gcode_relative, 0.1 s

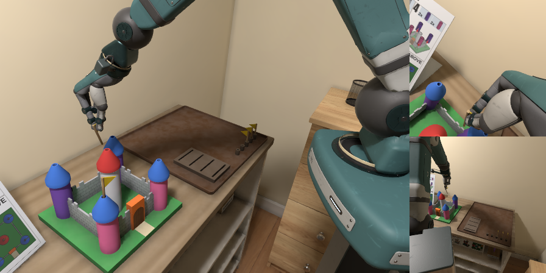R 631 -107 234, -7 16 -98, 91 -40 -13, 0, tips 15 37 125, 17 49 125, 7 43 70. Base. Camera 402 454 557, -4 -86 -51, -100 -1 9

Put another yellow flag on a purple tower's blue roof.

G91 G1 X17.1 Y13.2 Z0.4 A3.3 B-3.7 C-3.9 S0.4
